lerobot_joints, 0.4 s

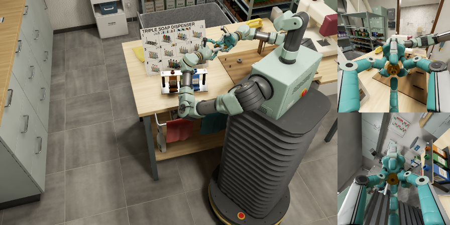R joints 43 52 -46 95 -45 66 -102, 488 -134 257, 4 100 5, -2 5 -100, 19, tips 0 -21 146, 14 8 144, -13 8 144. L joints 45 14 -42 95 -93 61 -125, 488 -133 259, -5 -100 -5, -85 1 52, 44, tips 0 30 132, 26 -15 133, -26 -15 133. Torso joints 433. Base. Camera -363 997 1231, 51 -44 -74, -68 -73 -4
{"right_j1.pos": 42.9, "right_j2.pos": 51.6, "right_j3.pos": -46.0, "right_j4.pos": 95.2, "right_j5.pos": -45.1, "right_j6.pos": 65.8, "right_j7.pos": -101.8, "right_grip.pos": 13, "right_thumb_x.pos": 0.0, "right_thumb_y.pos": -20.5, "right_thumb_z.pos": 145.8, "right_index_x.pos": 14.3, "right_index_y.pos": 8.4, "right_index_z.pos": 144.4, "right_middle_x.pos": -13.4, "right_middle_y.pos": 8.1, "right_middle_z.pos": 144.2, "left_j1.pos": 45.4, "left_j2.pos": 13.8, "left_j3.pos": -42.2, "left_j4.pos": 94.8, "left_j5.pos": -92.6, "left_j6.pos": 60.5, "left_j7.pos": -125.4, "left_grip.pos": 31, "left_thumb_x.pos": 0.0, "left_thumb_y.pos": 30.0, "left_thumb_z.pos": 132.3, "left_index_x.pos": 26.1, "left_index_y.pos": -14.6, "left_index_z.pos": 132.6, "left_middle_x.pos": -26.2, "left_middle_y.pos": -14.6, "left_middle_z.pos": 132.8, "t1.pos": 433.3, "forward.pos": 0.0, "left.pos": 0.0, "turn_left.pos": 0.0}

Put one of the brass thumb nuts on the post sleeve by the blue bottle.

{"right_j1.pos": 46.8, "right_j2.pos": 55.1, "right_j3.pos": -47.9, "right_j4.pos": 95.6, "right_j5.pos": -50.5, "right_j6.pos": 68.2, "right_j7.pos": -101.7, "right_grip.pos": 3, "right_thumb_x.pos": 0.0, "right_thumb_y.pos": 4.9, "right_thumb_z.pos": 131.3, "right_index_x.pos": -3.7, "right_index_y.pos": -10.6, "right_index_z.pos": 130.4, "right_middle_x.pos": 3.6, "right_middle_y.pos": -7.9, "right_middle_z.pos": 131.2, "left_j1.pos": 44.7, "left_j2.pos": 21.6, "left_j3.pos": -39.0, "left_j4.pos": 98.3, "left_j5.pos": -88.5, "left_j6.pos": 64.7, "left_j7.pos": -126.6, "left_grip.pos": 31, "left_thumb_x.pos": 0.0, "left_thumb_y.pos": 29.5, "left_thumb_z.pos": 132.3, "left_index_x.pos": 26.2, "left_index_y.pos": -14.8, "left_index_z.pos": 132.5, "left_middle_x.pos": -26.3, "left_middle_y.pos": -14.6, "left_middle_z.pos": 132.8, "t1.pos": 433.3, "forward.pos": -0.1, "left.pos": -0.1, "turn_left.pos": 0.0}
